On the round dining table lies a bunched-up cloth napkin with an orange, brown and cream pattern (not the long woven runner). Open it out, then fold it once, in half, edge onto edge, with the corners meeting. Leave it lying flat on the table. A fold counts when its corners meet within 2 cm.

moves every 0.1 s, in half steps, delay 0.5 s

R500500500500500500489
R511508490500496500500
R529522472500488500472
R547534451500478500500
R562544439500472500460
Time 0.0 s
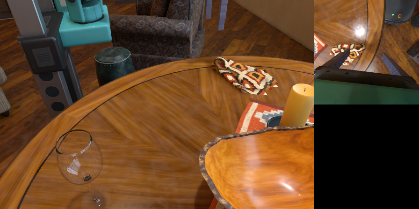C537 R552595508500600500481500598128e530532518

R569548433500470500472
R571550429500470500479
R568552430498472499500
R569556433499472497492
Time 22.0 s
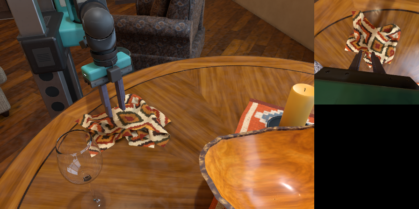C537 R460621403500600500580500560036e452554427

R532500480498540499500
R531500481498538499500
R531500481500538500500
R534502480500538500500
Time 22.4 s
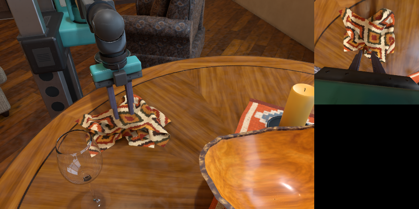C537 R467621399500600500594500535036e458554423

R534504479500538500500
R534508479500538500500
R537512478498538499500
R540516477498538499500
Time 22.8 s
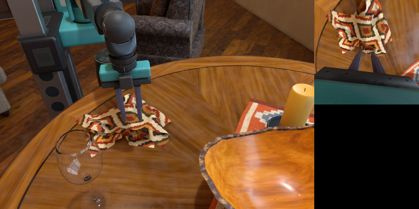C537 R473621395500600500600500507036e464554419

R544526472501538498500
R548538469501534498500
R541544475500522500500
R530542483
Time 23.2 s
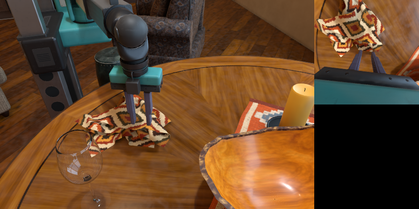C537 R481623390499600500598501478036e471555414

R516528490498502499500
hold
hold
hold
